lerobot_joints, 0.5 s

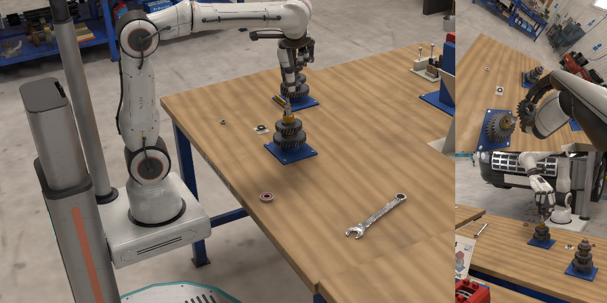R joints 10 -1 99 13 85 -107, 548 56 225, 3 0 -100, 45 90 2, 53, tips 21 28 177, 35 103 178, 9 103 178, -14 60 80, -31 59 72. Torso joints 380. Base. Camera -258 -1470 998, 31 81 -50, 91 -40 -10
{"j1.pos": 9.6, "j2.pos": -1.0, "j3.pos": 99.3, "j4.pos": 13.1, "j5.pos": 85.4, "j6.pos": -107.5, "grip.pos": 39, "thumb_x.pos": 20.7, "thumb_y.pos": 28.3, "thumb_z.pos": 176.7, "index_x.pos": 35.1, "index_y.pos": 102.5, "index_z.pos": 178.0, "middle_x.pos": 9.2, "middle_y.pos": 103.0, "middle_z.pos": 178.2, "ring_x.pos": -13.9, "ring_y.pos": 60.2, "ring_z.pos": 79.6, "little_x.pos": -30.9, "little_y.pos": 59.3, "little_z.pos": 72.1, "t1.pos": 380.0, "forward.pos": 0.0, "left.pos": 0.0, "turn_left.pos": 0.0}

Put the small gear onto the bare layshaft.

{"j1.pos": 12.2, "j2.pos": 0.1, "j3.pos": 98.9, "j4.pos": 9.3, "j5.pos": 94.1, "j6.pos": -118.3, "grip.pos": 28, "thumb_x.pos": 24.8, "thumb_y.pos": 68.6, "thumb_z.pos": 165.4, "index_x.pos": 31.4, "index_y.pos": 81.7, "index_z.pos": 173.0, "middle_x.pos": 8.6, "middle_y.pos": 82.9, "middle_z.pos": 171.8, "ring_x.pos": -14.1, "ring_y.pos": 60.5, "ring_z.pos": 79.2, "little_x.pos": -30.3, "little_y.pos": 59.3, "little_z.pos": 72.1, "t1.pos": 380.1, "forward.pos": 0.0, "left.pos": 0.0, "turn_left.pos": 0.0}
